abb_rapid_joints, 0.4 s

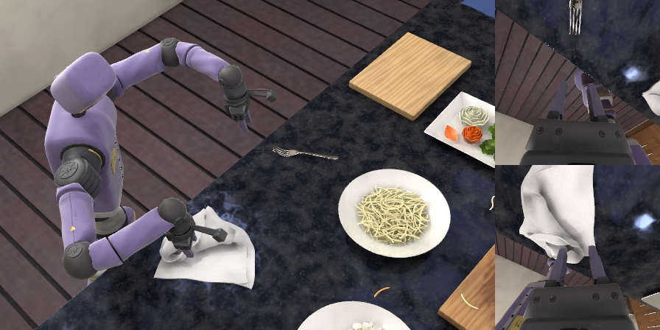R joints 111 85 -98 117 -81 88 42, 302 -280 128, 10 15 -98, -16 -97 -16, 34. L joints 99 37 -89 83 88 -86 31, 448 133 123, 17 -4 -98, -26 -96 0, 31. Torso joints 402. Camera 503 -1168 1440, -3 66 -75, 100 -3 -6
T_ROB_R: MoveAbsJ [111.2,85.2,-98.3,117.1,-80.5,88.2,42.3], vmax, fine, tool0;
T_ROB_R: g_MoveTo 33.5;
T_ROB_L: MoveAbsJ [98.8,36.7,-89.3,82.8,88.4,-85.5,31.1], vmax, fine, tool0;
T_ROB_L: g_MoveTo 30.6;
Set_torso [402.2];

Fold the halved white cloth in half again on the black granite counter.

T_ROB_R: MoveAbsJ [112.9,66.3,-101.5,114.2,-80.1,86.6,44.3], vmax, fine, tool0;
T_ROB_R: g_MoveTo 38.2;
T_ROB_L: MoveAbsJ [98.9,36.8,-89.2,83.0,88.4,-85.6,31.2], vmax, fine, tool0;
